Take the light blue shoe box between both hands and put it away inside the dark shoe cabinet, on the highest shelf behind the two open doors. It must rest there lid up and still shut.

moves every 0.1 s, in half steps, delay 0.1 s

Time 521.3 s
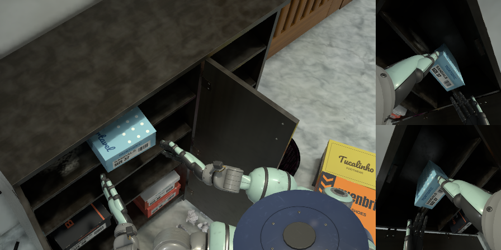C561 R490905431404512473478530593030t555604574i527644597m505653602r482642601e618908397 L471910420552509585585485450030t555396575i526356597m504347602r482355597e490909285

R453508466508492508500e456522479
R460508485506494507500e461508491
R464506506503496503500
R469502524502498501500
R470500532
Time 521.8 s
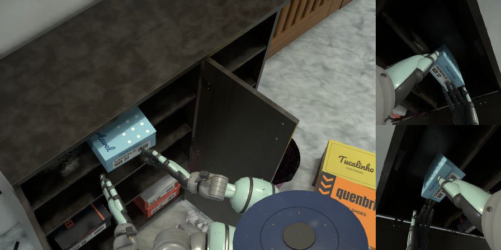C561 R478906427406508468470524592030t555604574i527644597m505653602r482642601e607911394 L470909420552509585585485450030t555396575i526356597m504347602r482355597e490909285

R471500535m500500501
R470498538
R470498538m500501500
R472498537m500501499
R476498528m500500499
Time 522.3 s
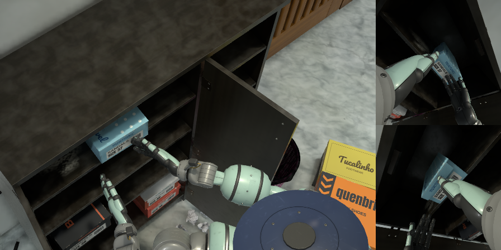C561 R471907438406508468470523593030t555604574i527644597m504654602r482642601e599902401 L470909420552509585585485450030t555396575i526356597m504347602r482355597e490909285

R482498519
R489500507
hold
Rm500503495
hold
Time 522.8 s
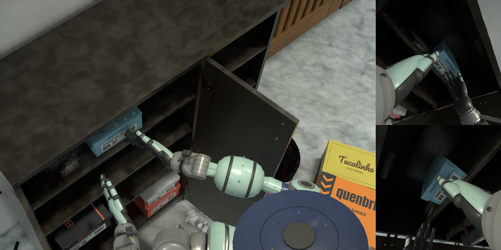C561 R467906443406508468471523593029t555604574i527644597m504651606r482642601e596898403 L470909420552509585585485450030t555396575i526356597m504347602r482355597e490909285

Rm500503496
Rm500500499
hold
R500498490m500500499
Rm500505494
hold
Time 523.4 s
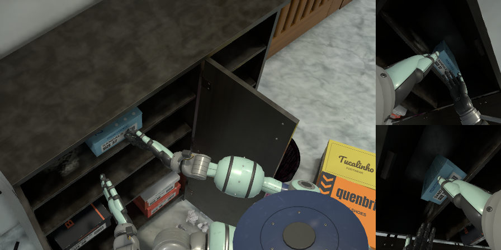C561 R467906443406508468471523593027t555604574i527644597m504648609r482642601e596899403 L470909420552509585585485450030t555396575i526356597m504347602r482355597e490909285

hold
R516498480
R533494464
R551490447
R563486434
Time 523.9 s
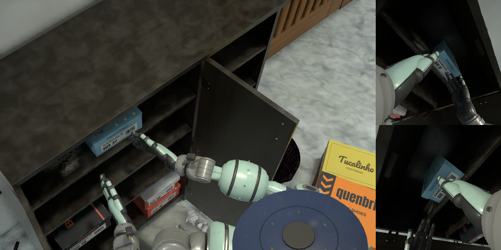C561 R474905438405508468471524593029t555604574i527644597m504651606r482642601e603904400 L470910420552509585585485450030t555396575i526356597m504347602r482355597e490909285

R568488429
R566488429
R554490442m500500499
R539494456
R519496475m500500499
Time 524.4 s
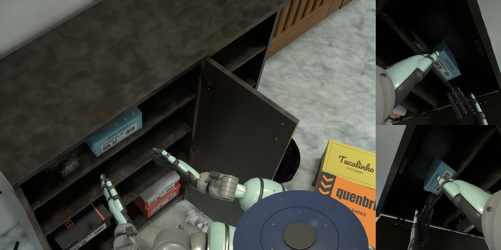C561 R489903423405508469471524593028t555604574i527644597m504648608r482642601e618914390 L471909420552509585585485450030t555396575i526356597m504347602r482355597e489909285

Rm500505494
hold
hold
hold
hold
hold
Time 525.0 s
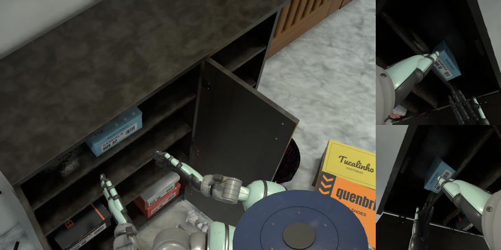C561 R490903422406508468471524593029t555604574i527644597m504651606r482642601e619914390 L470909420552509585585485450030t555396575i526356597m504347602r482355597e490909285

hold
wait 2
Rm500500499
hold
Rm500500499
Rm500505494
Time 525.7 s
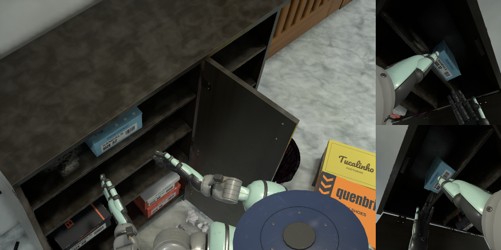C561 R490903422406508468471524593027t555604574i527644597m504648609r482643601e619914390 L470909420552509585585485450030t555396575i526356597m504347602r482355597e490909285

hold
hold
hold
hold
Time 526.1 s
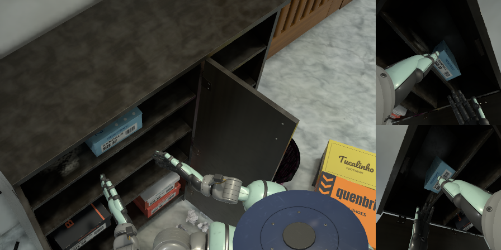C561 R490903422406508468471524593029t555604574i527644597m504650606r482643601e619914390 L470909420552509585585485450030t555396575i526356597m504347602r482355597e490909285

hold
hold
hold
hold
hold
Rm500499500
hold
hold
Rm500506493
hold
Rm500506493
hold
Rm500499500
hold
hold
Rm500505493
hold
hold
hold
hold
hold
hold
hold
hold
hold
hold
hold
hold
hold
hold
hold
hold
hold
hold
hold
hold
hold
hold
hold
hold
hold
hold
hold
Rr500502497
hold
hold
hold
hold
Rr500503497
hold
Rr500503497
Rr500502497
hold
hold
Rr500501498
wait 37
Rm500499500
hold
hold
Rm500506493
hold
Rm500506493
hold
Rm500499500
hold
hold
Rm500506493
hold
Rm500506493
hold
Rm500499500
hold
hold
Rm500505493
done
